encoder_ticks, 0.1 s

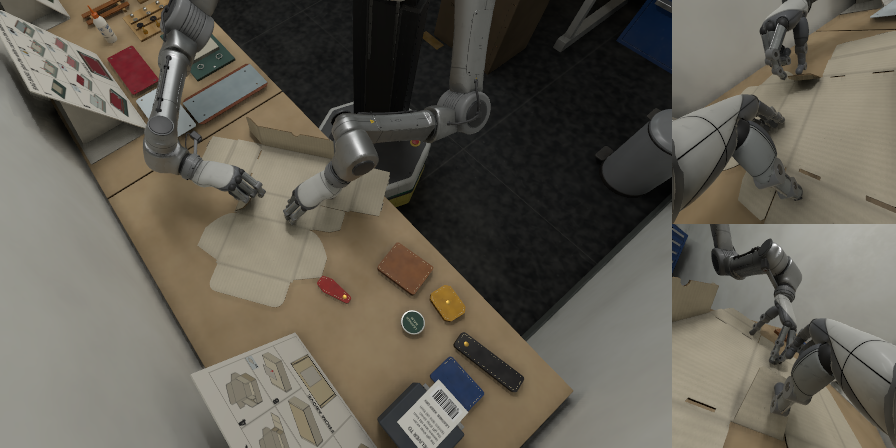R joints 53 29 -41 60 118 -69 -80, 687 -46 854, -5 49 -87, -8 86 50, 27, tips 15 21 122, 17 82 123, 6 47 80, -11 43 71. L joints 27 22 -31 103 37 -71 12, 632 84 818, -6 -14 -99, -81 58 -3, 104, tips 9 8 133, 25 -112 135, 6 -113 135, -11 -113 131. Torso joints 740. Base. Camera 968 371 1654, -34 -22 -91, -44 90 -5
2652,2373,1579,2726,3396,1263,1139,27,15,21,122,17,82,123,6,47,80,-11,43,71,2357,2302,1696,3215,2469,1239,2180,104,9,8,133,25,-112,135,6,-113,135,-11,-113,131,740,0,0,2048

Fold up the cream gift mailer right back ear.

2657,2350,1556,2717,3363,1285,1149,27,15,21,123,17,81,124,6,47,81,-11,43,72,2358,2300,1691,3194,2482,1235,2174,89,10,6,133,25,-112,135,6,-106,137,-11,-113,131,739,0,0,2048
